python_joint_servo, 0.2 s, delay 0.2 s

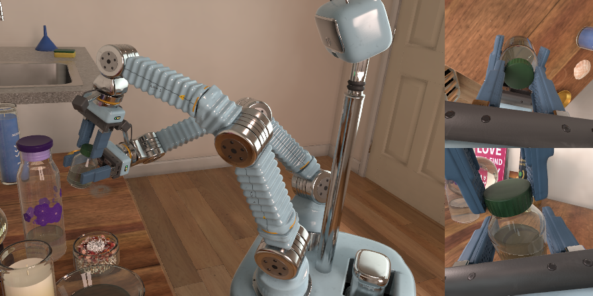R joints -49 52 -9 72 118 34 33, 542 373 869, 29 96 2, 92 -29 28, 63. L joints -4 9 2 65 -27 88 -102, 518 351 922, 32 10 -94, 93 -20 30, 39. Torso joints 254. Camera -99 1082 1303, 34 -87 -37, -92 -38 6
right.servo_j([-0.858, 0.907, -0.162, 1.264, 2.068, 0.595, 0.570])
right.gripper.move(0.063)
left.servo_j([-0.065, 0.161, 0.030, 1.129, -0.468, 1.533, -1.782])
left.gripper.move(0.039)
torso.move(0.254)

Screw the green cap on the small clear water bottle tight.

right.servo_j([-0.857, 0.908, -0.160, 1.261, 2.060, 0.591, 0.575])
right.gripper.move(0.053)
left.servo_j([-0.027, 0.161, 0.081, 1.129, -0.479, 1.539, -2.433])
left.gripper.move(0.000)
